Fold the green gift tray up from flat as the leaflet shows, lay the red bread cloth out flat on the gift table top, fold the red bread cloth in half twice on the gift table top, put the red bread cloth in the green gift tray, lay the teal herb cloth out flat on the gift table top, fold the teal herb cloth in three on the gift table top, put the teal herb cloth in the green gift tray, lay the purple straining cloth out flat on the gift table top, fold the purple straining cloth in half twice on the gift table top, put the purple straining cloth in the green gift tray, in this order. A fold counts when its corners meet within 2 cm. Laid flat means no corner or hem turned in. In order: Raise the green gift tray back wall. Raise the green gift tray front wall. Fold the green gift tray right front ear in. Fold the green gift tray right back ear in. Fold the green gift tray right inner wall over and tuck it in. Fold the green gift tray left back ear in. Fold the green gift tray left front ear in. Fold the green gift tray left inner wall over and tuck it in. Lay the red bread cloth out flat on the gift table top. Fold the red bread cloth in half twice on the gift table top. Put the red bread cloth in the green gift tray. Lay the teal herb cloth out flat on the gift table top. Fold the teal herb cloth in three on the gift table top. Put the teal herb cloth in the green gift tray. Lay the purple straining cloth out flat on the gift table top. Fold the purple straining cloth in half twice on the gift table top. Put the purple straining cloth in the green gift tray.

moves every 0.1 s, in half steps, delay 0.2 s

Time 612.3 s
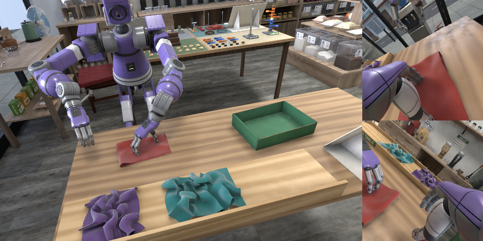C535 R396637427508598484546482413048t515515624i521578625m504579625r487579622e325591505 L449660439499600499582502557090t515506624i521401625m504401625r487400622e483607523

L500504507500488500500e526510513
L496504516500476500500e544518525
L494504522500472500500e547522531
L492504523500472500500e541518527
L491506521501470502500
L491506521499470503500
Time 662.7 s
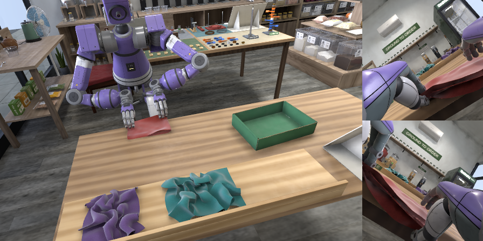C535 R425664483516572432516430430059t515511625i521585626m504584626r488584622e338643536 L462659495515574435484567572000t515462625i520447626m504447626r487453622e520612554

R498490504t500504500i500495500m500494500r500495500
R499494503t500503500i500495500r500496500
Rt500504500i500496500
Rm500498500r500495500
Rt501509498i500495499m500496499r500494500
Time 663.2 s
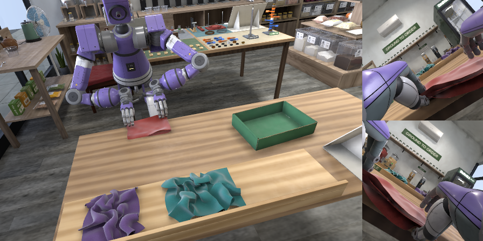C535 R425662484515572432516430430045t515516625i521577626m504576626r488576622e337643536 L462659495515574435484567572000t515462625i520447626m504447626r487453622e520612554

Rt500502500i500498500m500499500r500498500
Rt500499500i500501500m500501500r500503500
Ri500502500
Rt500498500
hold
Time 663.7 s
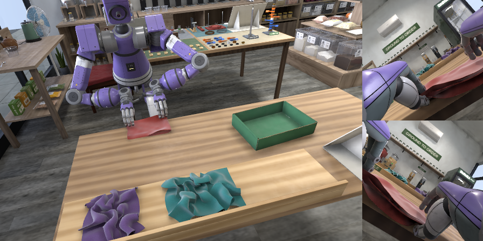C535 R425662484516572432516430430037t515521624i521573625m504573625r488572622e337643536 L462659495515574435484567572000t515462625i520447626m504447626r487453622e520612554

hold
R501498502t500503500i500498500m500497500r500497500
R500498504i500499500m500499500r500495500
R499498505503500501500t500509499i500497500m500498499r500495500
R499498505t500504500i500497500m500496500
Rt500504500i500496500m500495500r500495500
